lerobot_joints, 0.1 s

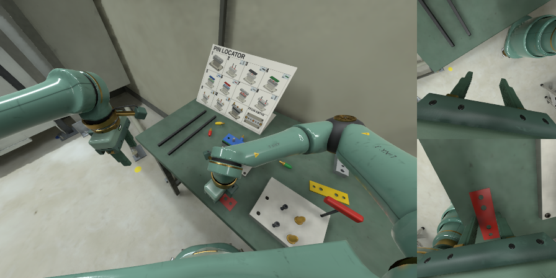R joints 78 26 -98 126 -148 106 29, 307 -65 12, 0 -1 -100, 63 -77 0, 39. L joints 88 53 -79 121 127 -117 17, 414 214 143, -1 -2 -100, -100 -1 1, 61. Torso joints 321. Base. Camera 149 -7 502, 63 -6 -77, -10 -100 0
{"right_j1.pos": 77.6, "right_j2.pos": 25.5, "right_j3.pos": -98.1, "right_j4.pos": 125.9, "right_j5.pos": -148.1, "right_j6.pos": 106.4, "right_j7.pos": 29.1, "right_grip.pos": 36, "left_j1.pos": 88.4, "left_j2.pos": 52.5, "left_j3.pos": -78.7, "left_j4.pos": 120.6, "left_j5.pos": 127.5, "left_j6.pos": -117.3, "left_j7.pos": 17.4, "left_grip.pos": 55, "t1.pos": 321.0, "forward.pos": 0.0, "left.pos": 0.0, "turn_left.pos": 0.0}

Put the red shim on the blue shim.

{"right_j1.pos": 78.3, "right_j2.pos": 25.6, "right_j3.pos": -97.7, "right_j4.pos": 126.5, "right_j5.pos": -147.6, "right_j6.pos": 107.0, "right_j7.pos": 29.2, "right_grip.pos": 27, "left_j1.pos": 88.3, "left_j2.pos": 52.5, "left_j3.pos": -78.7, "left_j4.pos": 120.6, "left_j5.pos": 127.5, "left_j6.pos": -117.2, "left_j7.pos": 17.4, "left_grip.pos": 55, "t1.pos": 320.9, "forward.pos": 0.0, "left.pos": 0.0, "turn_left.pos": 0.0}
